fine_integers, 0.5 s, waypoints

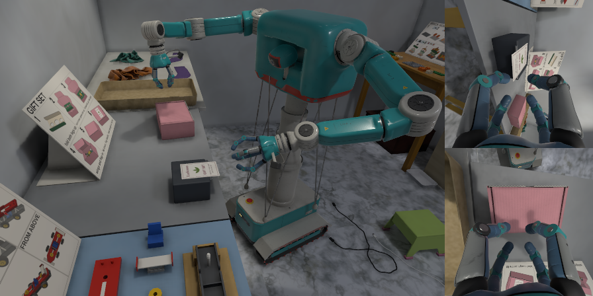R 565 -207 941, -9 13 -99, 85 53 -1, 37, tips 0 -27 122, 23 0 122, 0 23 122, -22 0 122. L 524 313 876, 81 -46 -37, 59 54 61, 43, tips 0 28 123, 28 0 123, 0 -28 123, -28 0 123. Base. Camera 929 914 1365, -43 -73 -54, -87 49 3
56533,-20704,94138,-14486,-26200,-1018,3717,0,-2739,12213,2322,0,12163,0,2318,12154,-2232,0,12153,52385,31327,87552,11292,15930,1271,4250,0,2778,12330,2816,0,12286,0,-2812,12320,-2806,0,12342,0,0,0

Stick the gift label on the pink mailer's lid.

56559,-20691,94117,-14484,-26196,-1016,4311,0,-2853,12273,2851,0,12297,0,2862,12289,-2774,0,12281,56678,29908,84136,11394,15862,1160,4219,0,2786,12329,2823,0,12281,0,-2821,12315,-2814,0,12337,-12,0,1
